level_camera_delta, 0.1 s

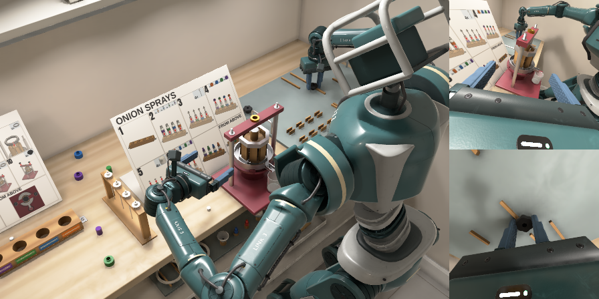R 313 1028 1502, 0 100 0, -98 0 -22, 30. L -60 854 893, 57 21 79, 81 0 -58, 109. Base. Camera 1057, -2 67 74, 100 3 0

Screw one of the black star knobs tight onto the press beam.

R496485495499500500496 L500500500 B500500500
